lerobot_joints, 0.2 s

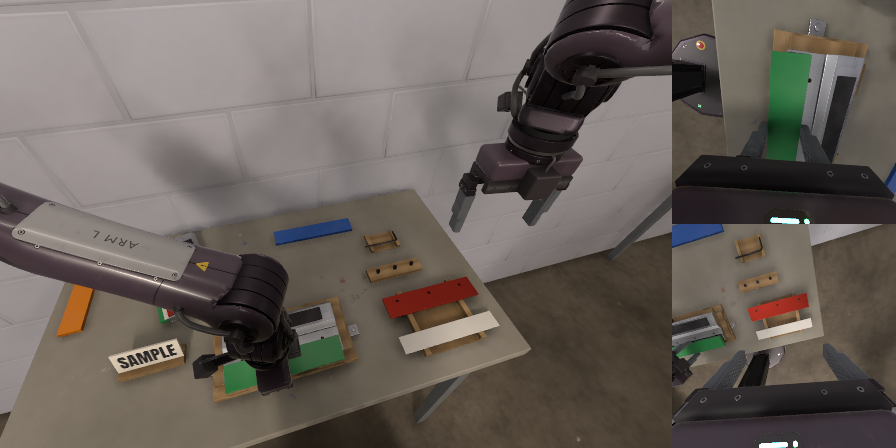R joints -16 139 28 115 -70 43 142, 425 -287 308, 0 0 -100, 0 -100 0, 110. L joints 103 21 -119 127 -66 -13 112, 342 72 58, 16 2 -99, 97 16 16, 45. Torso joints 794. Base. Camera 136 -11 626, 69 -8 -72, -11 -99 0
{"right_j1.pos": -15.9, "right_j2.pos": 139.0, "right_j3.pos": 27.9, "right_j4.pos": 114.7, "right_j5.pos": -69.5, "right_j6.pos": 42.9, "right_j7.pos": 142.2, "right_grip.pos": 100, "left_j1.pos": 103.1, "left_j2.pos": 20.7, "left_j3.pos": -119.1, "left_j4.pos": 126.8, "left_j5.pos": -66.4, "left_j6.pos": -12.9, "left_j7.pos": 111.6, "left_grip.pos": 41, "t1.pos": 793.6, "forward.pos": 0.0, "left.pos": 0.0, "turn_left.pos": 0.0}

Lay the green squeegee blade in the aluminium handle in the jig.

{"right_j1.pos": -15.9, "right_j2.pos": 139.0, "right_j3.pos": 27.9, "right_j4.pos": 114.7, "right_j5.pos": -69.5, "right_j6.pos": 42.9, "right_j7.pos": 142.2, "right_grip.pos": 100, "left_j1.pos": 102.2, "left_j2.pos": 20.5, "left_j3.pos": -119.7, "left_j4.pos": 126.2, "left_j5.pos": -65.8, "left_j6.pos": -13.9, "left_j7.pos": 111.1, "left_grip.pos": 32, "t1.pos": 793.6, "forward.pos": 0.0, "left.pos": 0.0, "turn_left.pos": 0.0}
